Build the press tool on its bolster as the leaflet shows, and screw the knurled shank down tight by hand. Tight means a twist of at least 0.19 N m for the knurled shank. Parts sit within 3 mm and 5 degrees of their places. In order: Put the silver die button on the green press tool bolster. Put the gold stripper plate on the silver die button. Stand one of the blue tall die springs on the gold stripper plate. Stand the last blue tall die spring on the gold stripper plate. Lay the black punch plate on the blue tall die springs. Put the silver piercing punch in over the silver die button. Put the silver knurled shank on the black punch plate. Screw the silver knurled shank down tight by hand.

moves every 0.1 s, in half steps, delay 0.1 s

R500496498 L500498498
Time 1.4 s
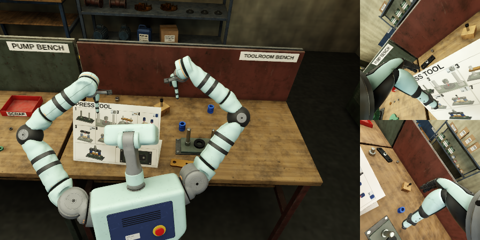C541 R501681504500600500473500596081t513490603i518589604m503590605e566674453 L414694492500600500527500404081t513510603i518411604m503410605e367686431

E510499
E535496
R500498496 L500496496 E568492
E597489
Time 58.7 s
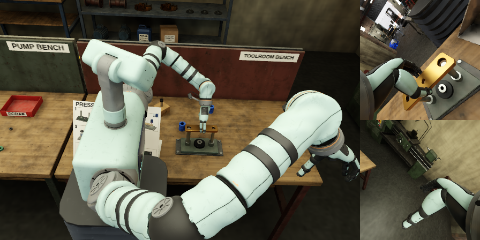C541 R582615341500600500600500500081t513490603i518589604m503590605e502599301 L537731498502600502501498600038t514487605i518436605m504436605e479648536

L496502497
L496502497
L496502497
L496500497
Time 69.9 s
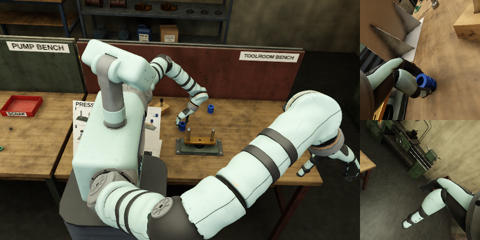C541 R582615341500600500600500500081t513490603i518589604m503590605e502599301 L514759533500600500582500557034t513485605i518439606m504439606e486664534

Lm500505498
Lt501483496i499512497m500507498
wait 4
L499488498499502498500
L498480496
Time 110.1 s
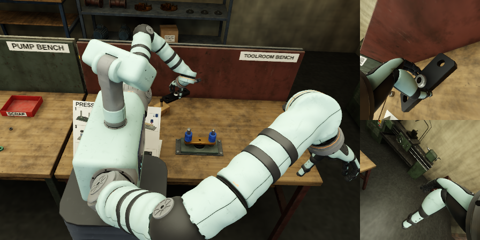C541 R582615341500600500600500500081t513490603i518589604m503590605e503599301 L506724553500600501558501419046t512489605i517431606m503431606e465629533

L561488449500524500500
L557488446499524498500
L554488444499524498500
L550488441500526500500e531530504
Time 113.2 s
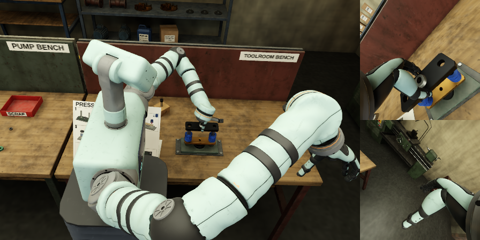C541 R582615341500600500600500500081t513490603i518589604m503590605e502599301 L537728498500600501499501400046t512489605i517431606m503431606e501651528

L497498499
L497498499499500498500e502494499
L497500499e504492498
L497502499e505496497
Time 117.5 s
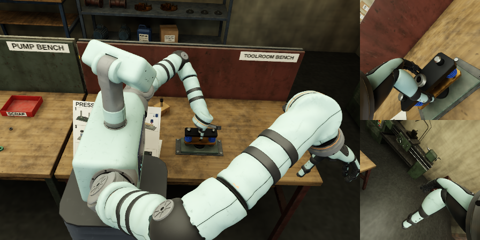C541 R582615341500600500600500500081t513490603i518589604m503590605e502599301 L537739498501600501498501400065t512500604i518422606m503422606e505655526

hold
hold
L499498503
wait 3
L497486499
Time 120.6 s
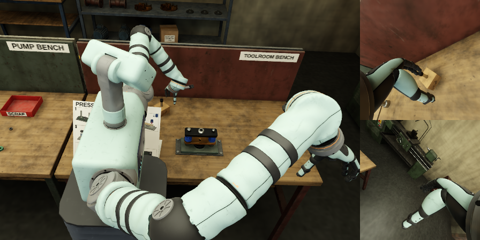C541 R582615341500600500600500500081t513490603i518589604m503590605e503599301 L496732556500600500549500413065t512500604i518422606m503422606e462631533

L454516541502490499500
L460516535503492501500
L468514529501494502500
L473510521500494500500
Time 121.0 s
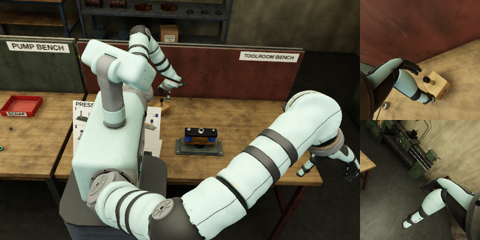C541 R582615341500600500600500500081t513490603i518589604m503590605e503599301 L487736565499600500555501416065t512500604i518422606m503422606e461631533

L479506516
L489502508
hold
L496496497
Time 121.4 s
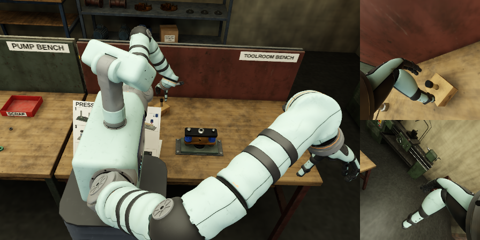C541 R582615341500600500600500500081t513490603i518589604m503590605e503599301 L484738569500600500556500417065t512500604i518422606m503422606e462631533

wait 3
L499498498t500493501i500505500m500505500
L500500500t500487501i500510500m500511500
L498504501500498500500t500488500i500511500m500512500
L496506500t500491500i500511500m500511500
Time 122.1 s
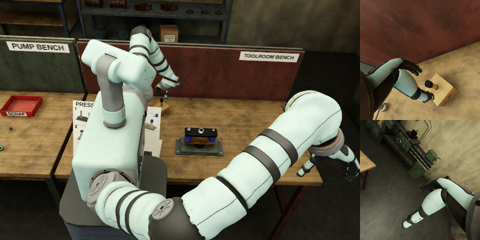C541 R582615341500600500600500500081t513490603i518589604m503590605e503599301 L484739569500600500556500417054t512494605i518427606m503427606e462632534

L496506500t500497500i500505500m500506500
L497508499t500498500i500504500m500504500
L499510498t500497500
L499510498t501492499i500507499m500504499
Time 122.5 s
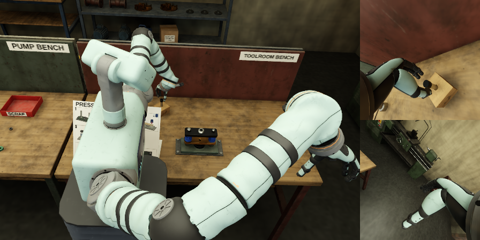C541 R582615341500600500600500500081t513490603i518589604m503590605e503599301 L484741569499600500557500418037t512486605i518437606m503438606e464633534

L499508498502500499500t500498500i500501500m500500499
L499506498m500499500
L499504498
L497502499t500501500i500499500
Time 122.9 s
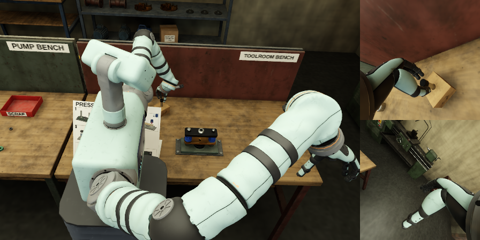C541 R582615341500600500600500500081t513490603i518589604m503590605e503599301 L484744569500600501557501418031t513482605i518439605m503439605e465635535

hold
hold
hold
Lt500494500i500506500m500505500
hold
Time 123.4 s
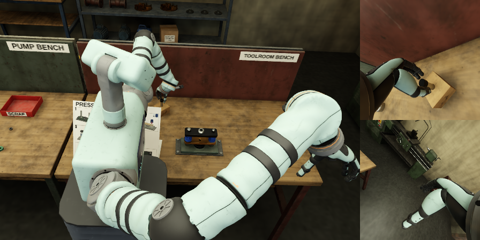C541 R582615341500600500600500500081t513490603i518589604m503590605e503599301 L484745570500600501557501418032t513483605i518439606m503438605e466636535

Lt500494500i500506500m500505500
Lt500495500i500506500m500505500
Lt500495500i500506500m500505500
Lt500495500i500506500m500506500
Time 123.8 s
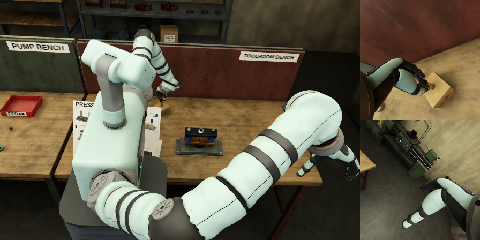C541 R582615341500600500600500500081t513490603i518589604m503590605e503599301 L484745570500600501557501418017t513476605i518447606m503445606e466636535

Lt500494500i500506500m500506500
Lt500496499i500503499m500501499
Lt501491497i500505498m500502498
Lt501486495i499507497m500504498
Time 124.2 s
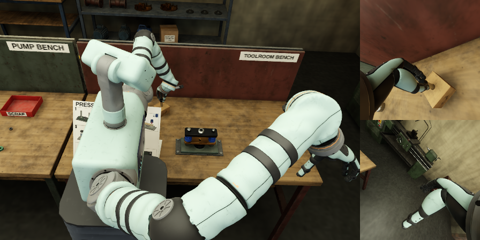C541 R582615341500600500600500500081t513490603i518589604m503590605e503599301 L484744570500600501557501418013t513474605i518451606m503448606e466636535

Lt501485495i499508497m500505498
Li499509497m500507498
L498496496
hold
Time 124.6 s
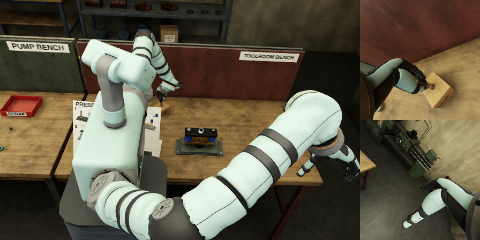C541 R582615341500600500600500500081t513490603i518589604m503590605e503599301 L484745570500600501557501418010t513472604i518452605m503448606e466636535

hold
hold
L499494498
L498490496
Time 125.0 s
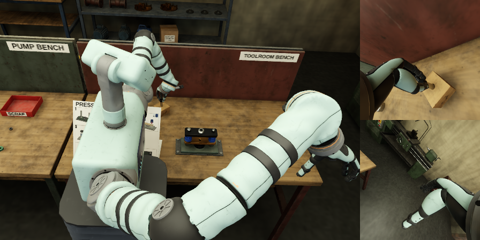C541 R582615341500600500600500500081t513490603i518589604m503590605e503599301 L484745569500600501557501418010t513472604i518452605m503448606e466636535

L496486497
L497484499
L498480496
L500476496
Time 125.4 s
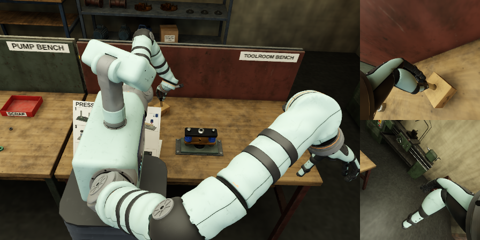C541 R582615341500600500600500500081t513490603i518589604m503590605e503599301 L484742569500600501557501418010t513472604i518452605m503448606e464634534

L498474496
L498476496
L499476498
L499476498
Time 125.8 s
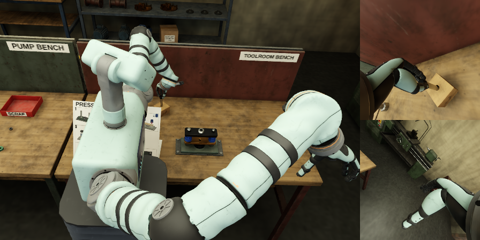C541 R582615341500600500600500500081t513490603i518589604m503590605e503599301 L484738569500600501557501418010t513472604i518452605m503448606e462631534

L499476498
L497476499
L496476497
L496476497t500486495i500507497m501507496e481492494
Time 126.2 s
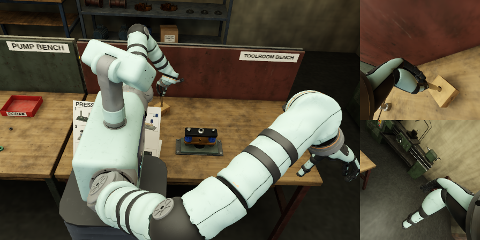C541 R582615341500600500600500500081t513490603i518589604m503590605e503599301 L484733569500600501557501418010t513472604i518452605m503448606e459629532

L496480497
L497482499
L497486499
L498488496
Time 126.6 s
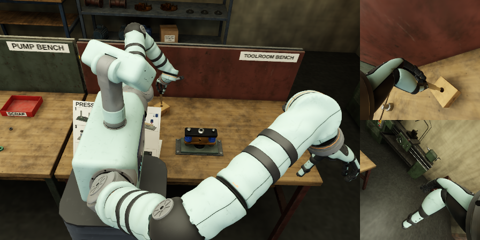C541 R582615341500600500600500500081t513490603i518589604m503590605e503599301 L484730569500600501557501418009t513472604i518454605m503447605e456627531

hold
hold
hold
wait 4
L503488494500498500500
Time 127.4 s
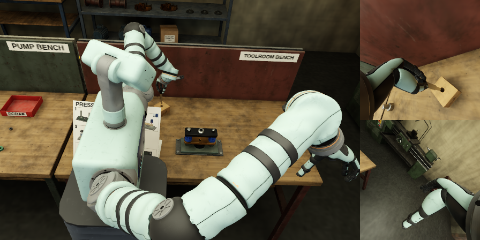C541 R582615341500600500600500500081t513490603i518589604m503590605e503599301 L484729569500600501557501418009t512471604i518454605m503447605e456627531

L511480487
L520474482500496500500
L527470479500496500500t500488496i499505498m501509496
L537464471499494498500
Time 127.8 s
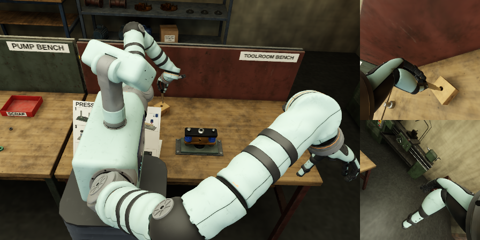C541 R582615341500600500600500500081t513490603i518589604m503590605e503599301 L486726567500600501559501419008t512471604i518454604m503447605e455626531

L543458466499492498500
L547462461500492500500
L550468457500492500500
L551472455500492500500
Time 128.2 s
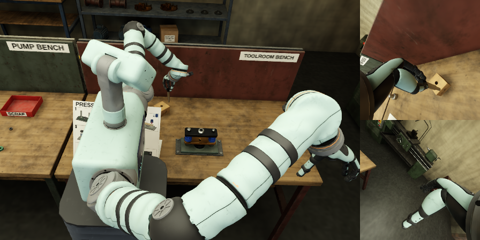C541 R582615341500600500600500500081t513490603i518589604m503590605e503599301 L496718560500600501563500422009t512472604i518454604m503447605e456625531

L551474452500492500500
L549476451500492500500
L544478451500490500500
L543480450500490500500
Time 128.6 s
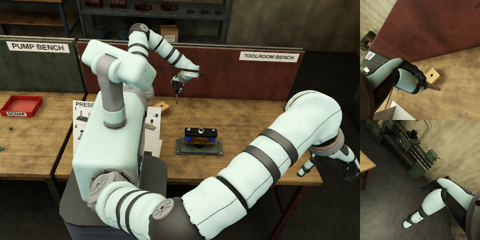C541 R582615341500600500600500500081t513490603i518589604m503590605e503599301 L507713549500600501568501426009t512472604i518454604m503447605e462628532

L544482447498492501500
L546484446498492501500
L545486444500492500500
L542488443499492498500
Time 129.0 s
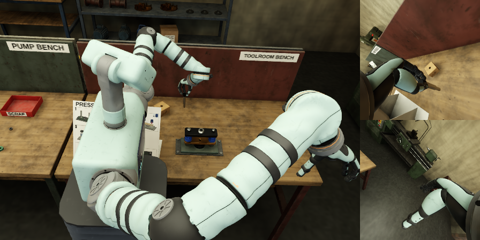C541 R582615341500600500600500500081t513490603i518589604m503590605e503599301 L517710538500600501573501431009t512472604i518454604m503447605e470633534

L540488444499492498500
L539488442500492500500e554514496
L536492440500494500500t501487496i499504499m501510496e555514493
L535494438500494500500
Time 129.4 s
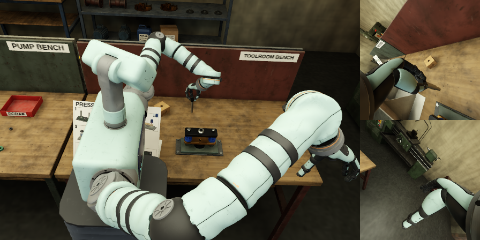C541 R582615341500600500600500499081t513490603i518589604m503590605e503599301 L527708525500600501577500436009t512472604i518454604m503447605e481637533

L531498436500492500500
L527500436500494500500
L522504436498496501500
L517506443497496499500
